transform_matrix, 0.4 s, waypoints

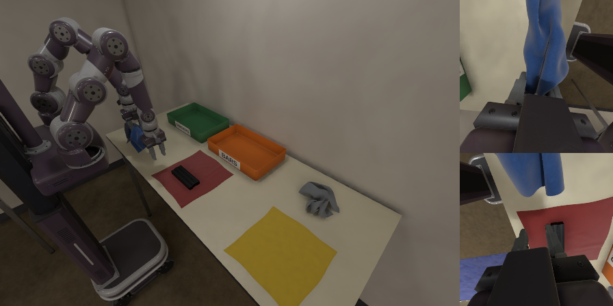R 327 -185 115, 0 1 -100, 100 0 0, 38. L 333 22 163, -1 0 -100, -100 1 1, 40. Base. Camera 32 -1020 760, 53 58 -62, 73 -69 -3
right matrix: 0.000 1.000 0.003 0.327 1.000 0.000 0.014 -0.185 0.014 0.003 -1.000 0.115; gripper: 0.038
left matrix: -0.011 -1.000 -0.014 0.333 -1.000 0.011 0.001 0.022 -0.001 0.014 -1.000 0.163; gripper: 0.040
base: 0.000 0.000 0.000

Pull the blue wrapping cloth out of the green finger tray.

right matrix: 0.000 1.000 0.005 0.327 1.000 0.000 0.015 -0.185 0.015 0.005 -1.000 0.115
left matrix: -0.001 -0.993 -0.119 0.311 -1.000 0.001 0.002 0.030 -0.002 0.119 -0.993 0.123; gripper: 0.034
